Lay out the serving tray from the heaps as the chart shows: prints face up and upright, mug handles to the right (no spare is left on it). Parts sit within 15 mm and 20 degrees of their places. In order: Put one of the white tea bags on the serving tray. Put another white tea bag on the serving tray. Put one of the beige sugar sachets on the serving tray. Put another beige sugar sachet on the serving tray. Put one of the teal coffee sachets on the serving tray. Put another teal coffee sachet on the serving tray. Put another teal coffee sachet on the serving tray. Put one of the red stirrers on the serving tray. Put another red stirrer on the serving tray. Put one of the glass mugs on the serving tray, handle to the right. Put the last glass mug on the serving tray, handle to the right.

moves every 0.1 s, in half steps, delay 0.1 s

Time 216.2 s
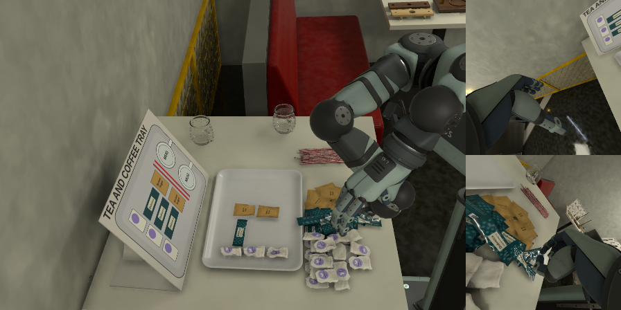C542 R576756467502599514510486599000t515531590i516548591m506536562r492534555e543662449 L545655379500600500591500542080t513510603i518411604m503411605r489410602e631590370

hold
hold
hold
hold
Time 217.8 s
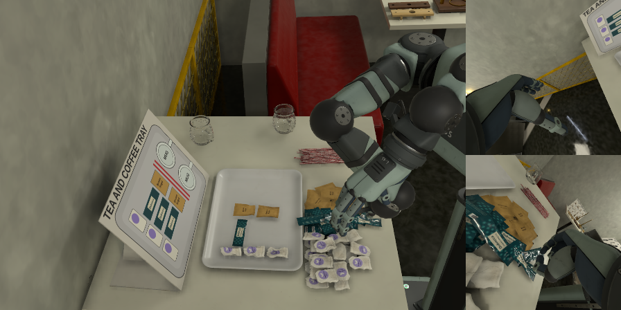C542 R576756467502599514510486599000t515531590i516548591m506536562r492534555e543662449 L545655379500600500591500542080t513510603i518411604m503411605r489410602e631590370

hold
hold
hold
hold
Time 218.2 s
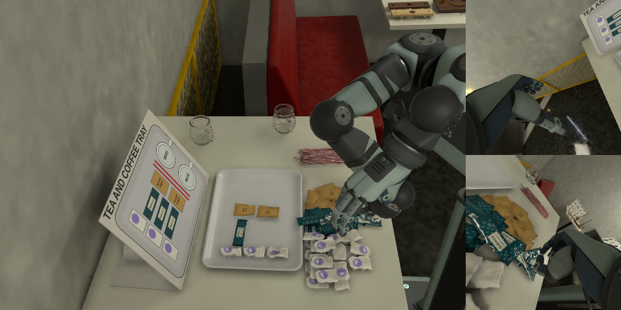C542 R576756467502599514510486599000t515531590i516548591m506536562r492534555e543662449 L545655379500600500591500542080t513510603i518411604m503411605r489410602e631590370

R498506504489504503500t500498500i499502500
R494514508479508504500t500495500i499504500
R491520511472510502500
R490522512470510503500t500497500
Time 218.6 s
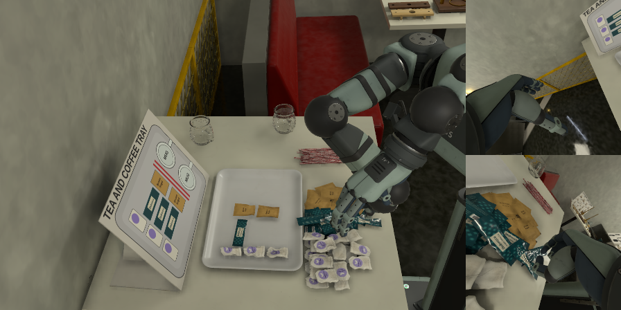C542 R575758467500600503514497599002t515528590i515551591m506536562r492534555e541661453 L545655379500600500591500542080t513510603i518411604m503411605r489410602e631590370

R491522508474508505500
R496522507483506502500
R500522503
R501522501497500500500
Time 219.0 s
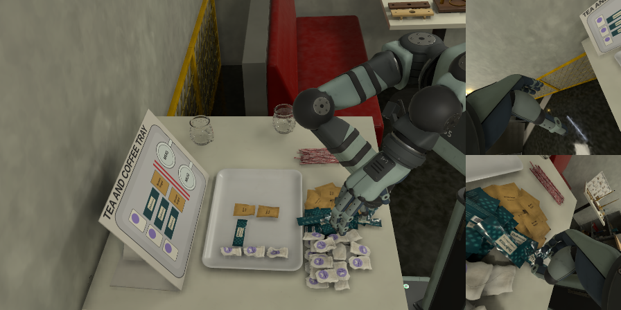C542 R573763469498599487519513597005t515527590i515552591m506536562r492534555e536663461 L544655380500600500591500542080t513510603i518411604m503411605r489410602e631590370

R501518501
R501514501
hold
hold
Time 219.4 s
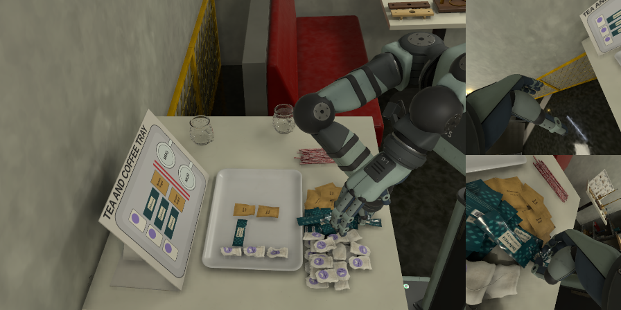C542 R573767468498599487519514597005t515527590i515552591m506536562r492534555e536666461 L544655379500600500591500542080t513510603i518411604m503411605r489410602e631590370

Rt500503500i500499500
Rt500506500i501495500
hold
hold
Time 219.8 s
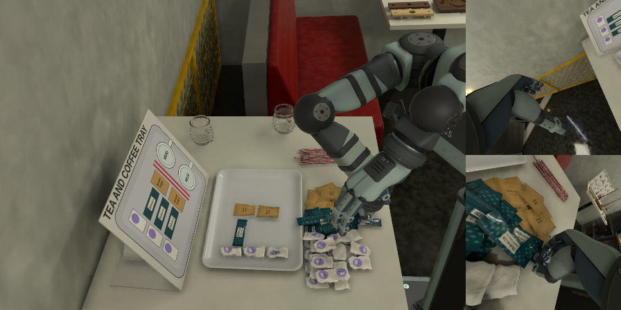C542 R573767468498599487519514597001t515530590i515550591m506536562r492534555e536666461 L544655379500600500591500542080t513510603i518411604m503411605r489410602e631590370

Rt500502500i500495500
Rt500502500
Rt500503500i500496500
Rt500503500i501496499
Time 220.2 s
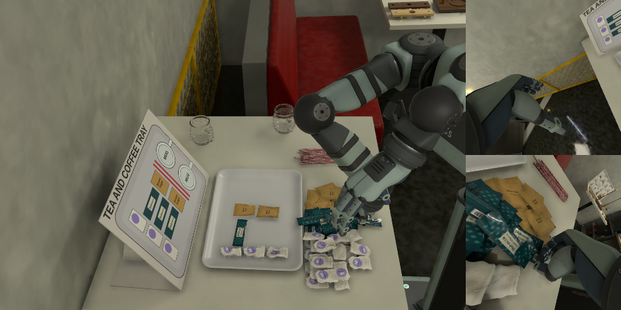C542 R573767468498599487519513597000t515533590i516545592m506536562r492534555e536666461 L544655379500600500591500542080t513510603i518411604m503411605r489410602e631590370

Rt500504500i501495499
Rt500504500
Rt500505500i501496499
Rt500506499
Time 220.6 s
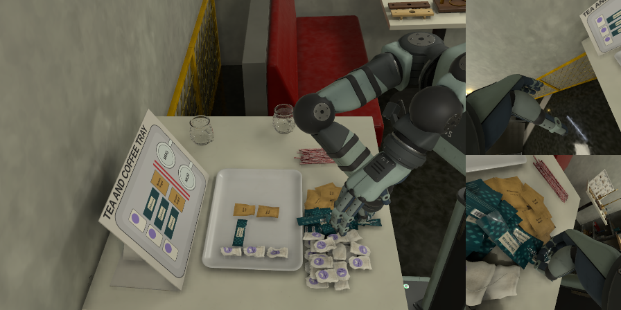C542 R573767468498599487519513597000t515535592i516543592m506536562r492534555e536666461 L544655379500600500591500542080t513510603i518411604m503411605r489410602e631590370

Rt500503498i500497498
Rt500506496i500494496m500500498r500500498
Rm500500497
Rt501506496r500500497
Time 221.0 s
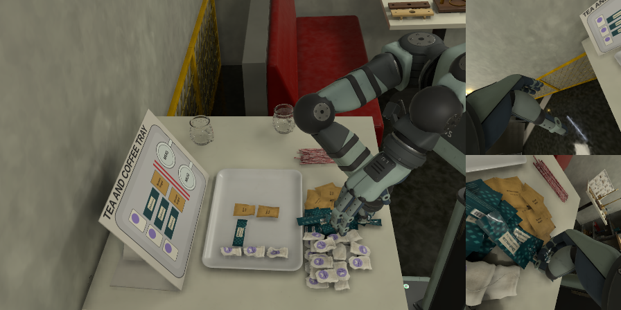C542 R573767468498599487519513597000t514536592i516543593m506536561r492534555e536666461 L544655379500600500591500542080t513510603i518411604m503411605r489410602e631590370

Rm500500497
Rm500500497r500500498
Rr500500498
Rm500500497r500500498
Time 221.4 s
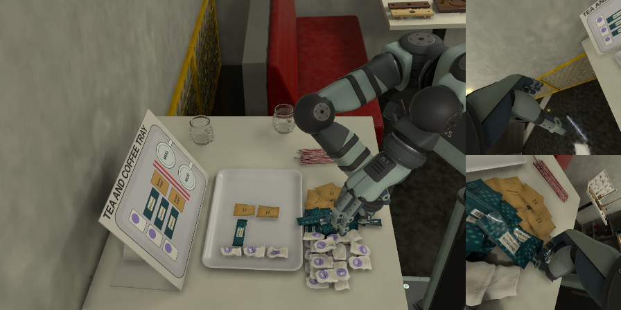C542 R573767468498599487519513597000t514535592i516543592m506537558r492534552e536666461 L544655379500600500591500542080t513510603i518411604m503411605r489410602e631590370

R501498501t502507496i502493495r500500498
R501490501m500500497r500500498e496498507
R501482501r500501498
R503478500m500501498r500501498
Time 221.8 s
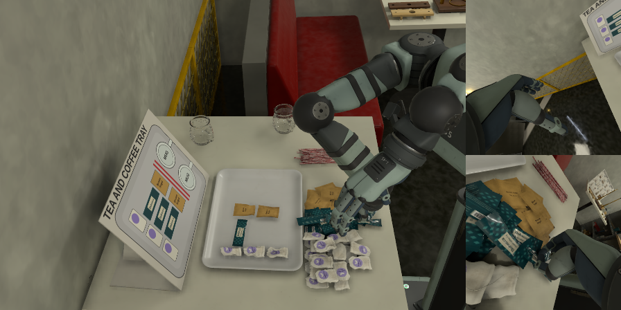C542 R573766468498599487519513597000t514535591i516543592m506537555r492534550e536666462 L544655379500600500591500542080t513510603i518411604m503411605r489410602e631590370

R501474501
R501466501r500501499
R501462501t502505497i501496497
R501466501m500500502r500500501
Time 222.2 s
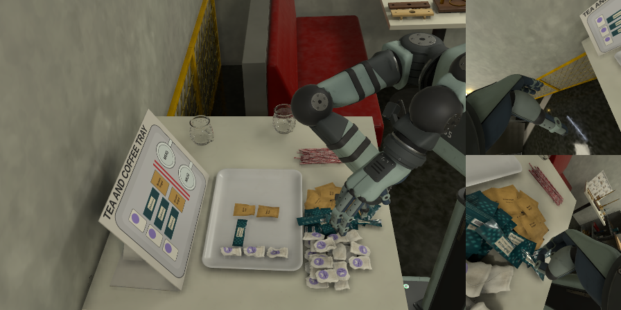C542 R573759468498599487519514597000t514535591i516543592m506538553r492535548e535661462 L544655379500600500591500542080t513510603i518411604m503411605r489410602e631590370

R501474501m500499503r500500502
R501486501t501506497i501495497
R501494501m500500501
Rm500501499r500500499
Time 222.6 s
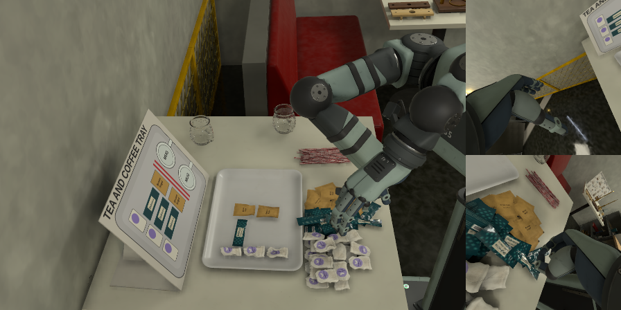C542 R573755469498599487519514597000t514535591i516543592m506537556r492535550e534656463 L544655379500600500591500542080t513510603i518411604m503411605r489410602e631590370

hold
hold
hold
hold
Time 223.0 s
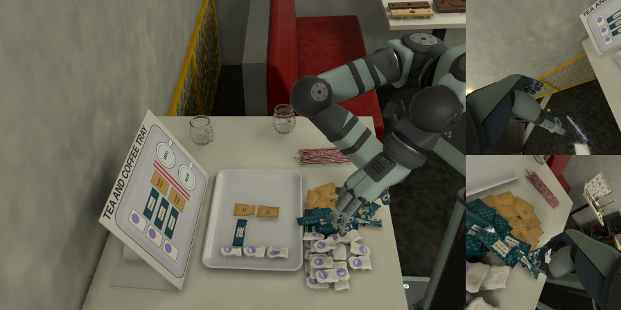C542 R573755468498599487519513597000t514535591i516543592m506538555r492535548e534656463 L544655379500600500591500542080t513510603i518411604m503411605r489410602e631590370

hold
hold
hold
hold
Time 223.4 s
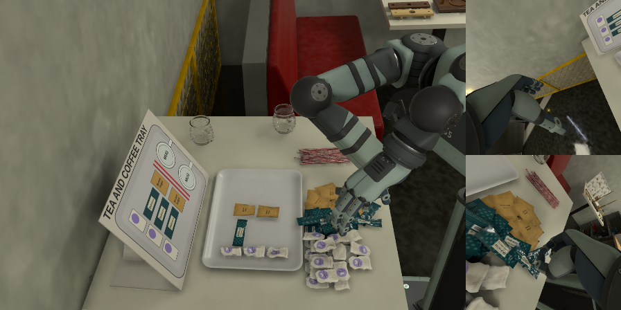C542 R573755468498599487519513597000t514535591i516543592m506538555r492535548e534656463 L544655379500600500591500542080t513510603i518411604m503411605r489410602e631590370

hold
hold
hold
hold
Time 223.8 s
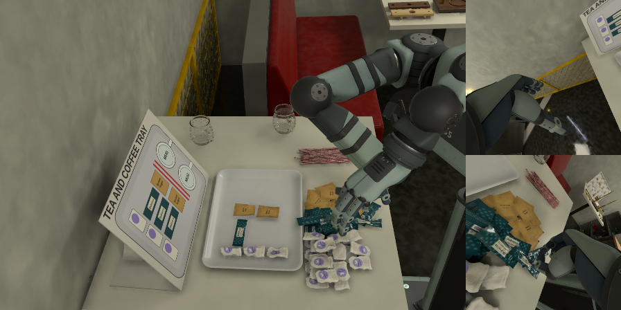C542 R573755468498599487519513597000t514535591i516543592m506538555r492535548e534656463 L544655379500600500591500542080t513510603i518411604m503411605r489410602e631590370

hold
hold
hold
hold
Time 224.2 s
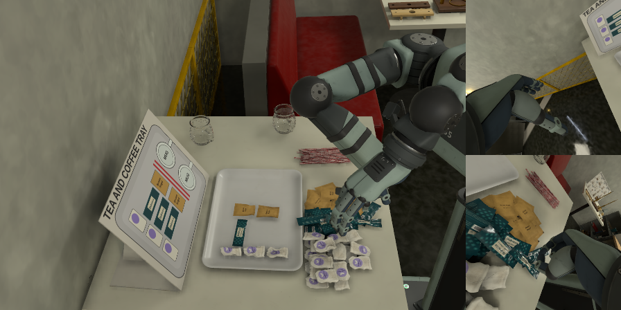C542 R573755468498599487519513597000t514535591i516543592m506538555r492535548e534656463 L544655379500600500591500542080t513510603i518411604m503411605r489410602e631590370

hold
hold
hold
hold
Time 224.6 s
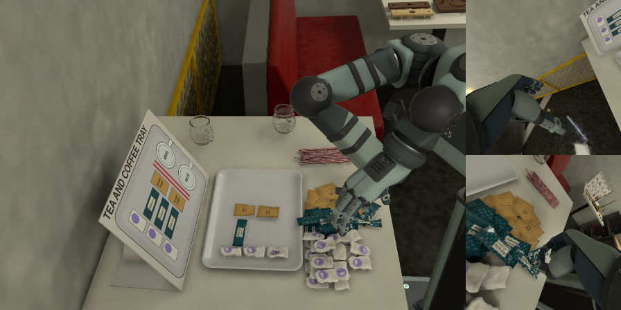C542 R573755468498599487519513597000t514535591i516543592m506538555r492535548e534656463 L544655379500600500591500542080t513510603i518411604m503411605r489410602e631590370

hold
hold
hold
hold
hold
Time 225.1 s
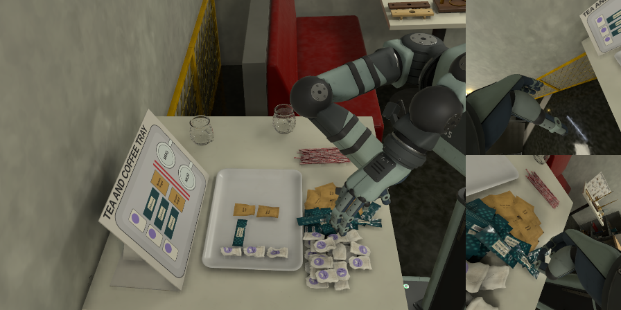C542 R573755468498599487519513597000t514535591i516543592m506538555r492535548e534656463 L544655379500600500591500542080t513510603i518411604m503411605r489410602e631590370

hold
hold
hold
hold
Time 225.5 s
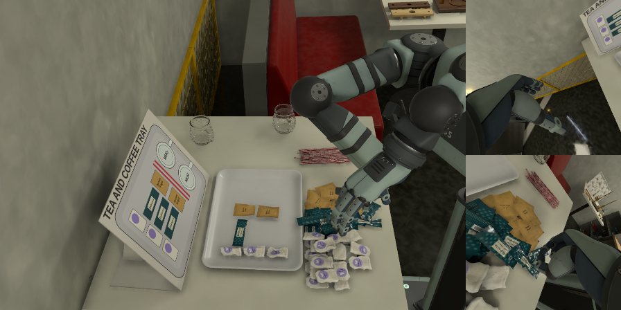C542 R573755468498599487519513597000t514535591i516543592m506538555r492535548e534656463 L544655379500600500591500542080t513510603i518411604m503411605r489410602e631590370

hold
hold
hold
hold
